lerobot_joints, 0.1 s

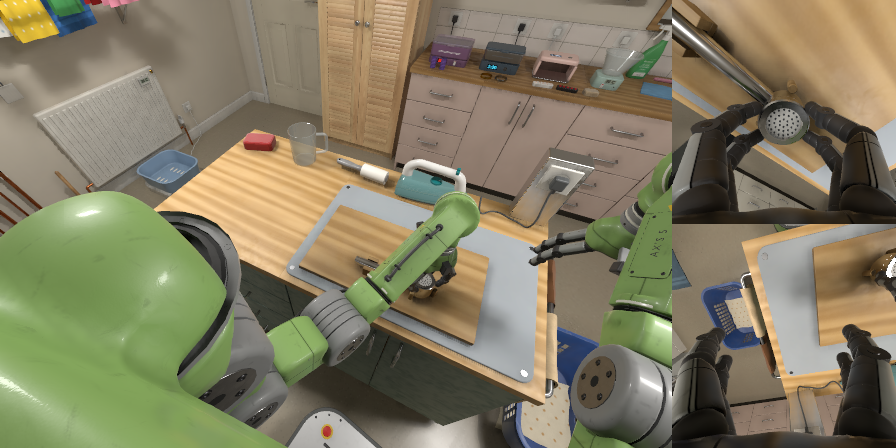R joints -3 27 72 17 112 157 25, 610 -169 235, 1 1 -100, 0 100 1, 126, tips 18 -74 147, 18 74 147, -18 74 147, -18 -74 147. L joints -15 -1 59 56 62 -150 -142, 520 77 77, 0 0 -100, 77 -63 0, 46, tips 20 30 146, 18 -32 147, -18 -31 146, -18 31 147. Torso joints 749. Base. Camera 96 46 724, 52 39 -76, 60 -80 0
{"right_j1.pos": -2.9, "right_j2.pos": 27.3, "right_j3.pos": 72.4, "right_j4.pos": 17.4, "right_j5.pos": 112.4, "right_j6.pos": 157.4, "right_j7.pos": 25.0, "right_grip.pos": 100, "right_thumb_x.pos": 18.4, "right_thumb_y.pos": -73.9, "right_thumb_z.pos": 146.6, "right_index_x.pos": 18.4, "right_index_y.pos": 73.7, "right_index_z.pos": 146.7, "right_middle_x.pos": -18.4, "right_middle_y.pos": 73.7, "right_middle_z.pos": 146.7, "right_ring_x.pos": -18.4, "right_ring_y.pos": -73.7, "right_ring_z.pos": 146.7, "left_j1.pos": -15.2, "left_j2.pos": -0.8, "left_j3.pos": 58.7, "left_j4.pos": 55.6, "left_j5.pos": 61.7, "left_j6.pos": -149.6, "left_j7.pos": -142.5, "left_grip.pos": 36, "left_thumb_x.pos": 20.1, "left_thumb_y.pos": 30.0, "left_thumb_z.pos": 146.3, "left_index_x.pos": 18.4, "left_index_y.pos": -32.0, "left_index_z.pos": 146.8, "left_middle_x.pos": -18.4, "left_middle_y.pos": -30.9, "left_middle_z.pos": 146.1, "left_ring_x.pos": -18.4, "left_ring_y.pos": 30.5, "left_ring_z.pos": 146.5, "t1.pos": 749.1, "forward.pos": 0.0, "left.pos": 0.0, "turn_left.pos": 0.0}

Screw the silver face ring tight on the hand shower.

{"right_j1.pos": -2.9, "right_j2.pos": 27.9, "right_j3.pos": 73.5, "right_j4.pos": 15.6, "right_j5.pos": 112.6, "right_j6.pos": 157.2, "right_j7.pos": 25.2, "right_grip.pos": 100, "right_thumb_x.pos": 18.4, "right_thumb_y.pos": -73.8, "right_thumb_z.pos": 146.7, "right_index_x.pos": 18.4, "right_index_y.pos": 73.6, "right_index_z.pos": 146.7, "right_middle_x.pos": -18.4, "right_middle_y.pos": 73.6, "right_middle_z.pos": 146.7, "right_ring_x.pos": -18.4, "right_ring_y.pos": -73.6, "right_ring_z.pos": 146.7, "left_j1.pos": -15.2, "left_j2.pos": -0.4, "left_j3.pos": 58.9, "left_j4.pos": 56.1, "left_j5.pos": 63.8, "left_j6.pos": -152.1, "left_j7.pos": -139.9, "left_grip.pos": 39, "left_thumb_x.pos": 19.9, "left_thumb_y.pos": 31.3, "left_thumb_z.pos": 146.1, "left_index_x.pos": 18.4, "left_index_y.pos": -34.0, "left_index_z.pos": 146.8, "left_middle_x.pos": -18.4, "left_middle_y.pos": -32.9, "left_middle_z.pos": 146.1, "left_ring_x.pos": -18.4, "left_ring_y.pos": 32.0, "left_ring_z.pos": 146.3, "t1.pos": 743.9, "forward.pos": 0.0, "left.pos": 0.1, "turn_left.pos": 0.0}
